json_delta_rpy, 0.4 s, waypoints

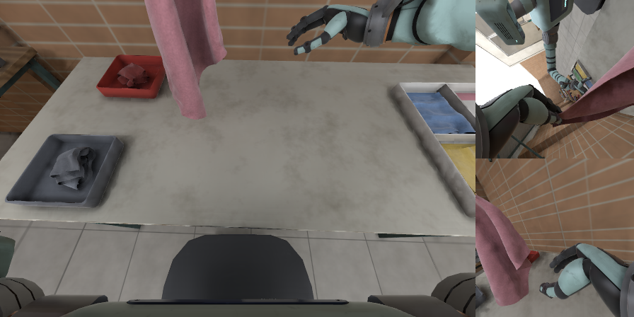R 545 -117 272, -12 86 -50, 99 14 0, 30, tips 13 18 105, 18 61 105, 4 61 105. L 558 110 471, 63 -68 -37, 73 69 -2, 0, tips 9 -38 105, 18 -40 105, 1 -41 106. Base. Head 0 49. Camera 191 0 450, 46 0 -89, 0 -100 0

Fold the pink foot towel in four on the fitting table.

{"right": {"position": {"x": 0.2, "y": -0.2, "z": -0.1}, "thumb": {"thumb_x": 0.0, "thumb_y": -0.2, "thumb_z": 0.0}, "index": {"index_x": 0.0, "index_y": 0.4, "index_z": 0.2}, "middle": {"middle_x": 0.0, "middle_y": -0.7, "middle_z": -0.3}}, "left": {"position": {"x": -0.3, "y": -2.2, "z": 0.5}, "rotation": {"roll": 0.0, "pitch": -1.3, "yaw": -3.4}, "thumb": {"thumb_x": 5.5, "thumb_y": -22.0, "thumb_z": -8.8}, "index": {"index_x": -1.9, "index_y": 14.3, "index_z": -6.1}, "middle": {"middle_x": 2.9, "middle_y": 8.4, "middle_z": -4.1}}}
